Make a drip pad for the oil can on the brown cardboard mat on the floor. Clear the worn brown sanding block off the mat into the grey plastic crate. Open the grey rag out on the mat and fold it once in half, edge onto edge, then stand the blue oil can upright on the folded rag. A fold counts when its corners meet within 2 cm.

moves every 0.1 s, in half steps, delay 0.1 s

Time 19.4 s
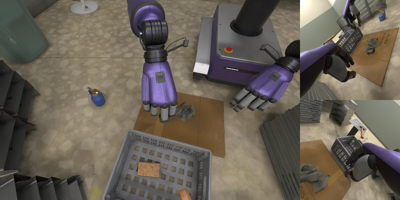C558 R517647332499600498517498401030t526553718i541610719m511610720r483570616l463569604e483570484 L623662347484598487576521562031t527448717i541392719m511390719r483430615l462431604e782596394

R525580578503488498500 Lt500498500i499500500m500501500r500499500l501500500
R523576574503490498500 Lt500497500i500501500m500502500r500499498l501500498
R521572571503490498500 Lt499506502i501496501m500496502r500500503l500501503
R521564562502492499500 Lm500497501
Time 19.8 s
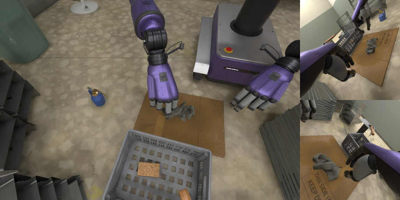C558 R523664348499600499525499403030t526553718i541610719m511610720r483570616l463569604e483568497 L623662347484598487576521562024t527443717i541393719m511393718r483429614l463431603e782596394

R518554552502494499500
R513538541502494499500
R508526527
R504514516
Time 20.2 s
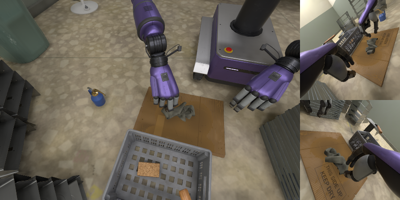C558 R526676359500600499531499405030t526553718i541610719m511610720r483570616l463569604e484567503 L623662347484598487576521562030t526446717i542390719m511390719r483429615l462432604e782596394

hold
R500496500
hold
hold
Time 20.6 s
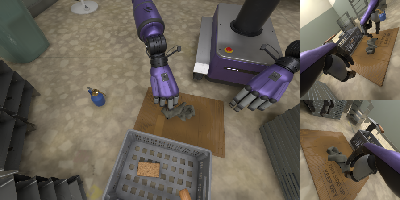C558 R527678361500600499531499405030t526553718i541610719m511610720r483570616l463569604e484567504 L623662347484598487576521562030t526446717i542390719m511390719r483429615l462432604e782596394

hold
L501498502
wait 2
R500502500
R501518497500510500500
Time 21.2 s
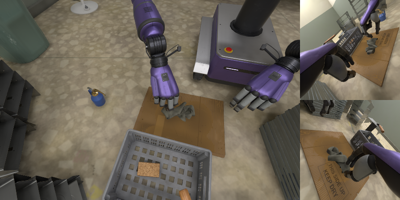C558 R527678361500600500531500405030t526553718i541610719m511610720r483570616l463569604e484567504 L623662347484598487576521562030t526446717i542390719m511390719r483429615l462432604e782596394

R502538495500522500500
R503550496500528500500
R499550494499528503500
R502542495498524505500
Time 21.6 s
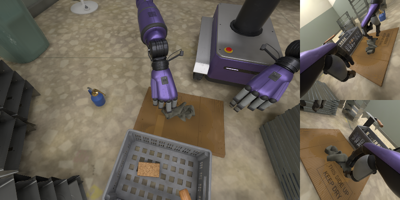C558 R527685360502600501519500402030t526553718i541610719m511610720r483570616l463569604e493575506 L623662347484598487576521562030t526446717i542390719m511390719r483429615l462432604e782596394

R501534497498520505500
R502518499
R500506500499504503500
R499504503i501502501
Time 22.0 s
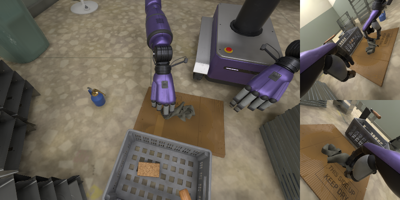C558 R527691359501600500505500400029t526553718i541608719m511610719r483570616l463569604e506584508 L623661347484598487576521562030t526446717i542390719m511390719r483429615l462432604e782596394

hold
Ri501503501
hold
hold
Ri500504501
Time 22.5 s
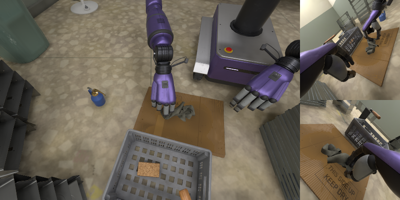C558 R527691359500600499504499400029t526553718i542608719m511610719r483570616l463569604e507584508 L623662347484598487576521562030t526446717i542390719m511390719r483429615l462432604e782596394

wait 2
Ri501504501
Rm500500499
Ri501505501
hold
Rt500504500i500500501m500498501
Rt500506500i500497501m500497501
Rt500506500i500496501m500496501
